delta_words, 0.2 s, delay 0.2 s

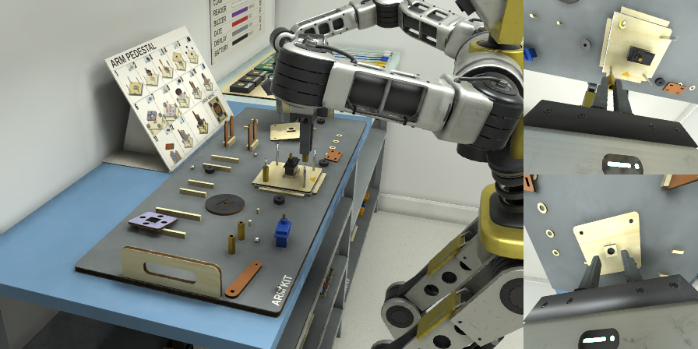R 83 525 1429, 12 99 -1, -99 12 2, 37. L 99 467 1084, 0 100 0, 31 0 95, 11. Base. Camera 588, 0 44 90, 100 -1 0

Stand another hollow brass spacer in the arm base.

L down 12 tipaway 0 close 11 B500500500
